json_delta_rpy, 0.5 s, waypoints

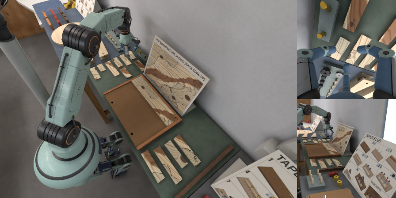R 436 421 55, 4 0 -100, -100 -2 -4, 57, tips 0 -37 138, 32 19 138, -32 18 138. Base. Camera 208 -352 693, 23 49 -84, 90 -44 0

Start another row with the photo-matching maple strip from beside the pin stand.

{"arm": {"position": {"x": 7.5, "y": 26.6, "z": -31.5}, "rotation": {"roll": 0.6, "pitch": -0.2, "yaw": 0.4}, "thumb": {"thumb_x": 0.0, "thumb_y": 0.3, "thumb_z": -0.2}, "index": {"index_x": 0.2, "index_y": 0.1, "index_z": 0.0}, "middle": {"middle_x": 0.3, "middle_y": 1.0, "middle_z": 0.6}}, "base": {"forward": -0.2, "left": 0.0, "turn_left": 0.0}}
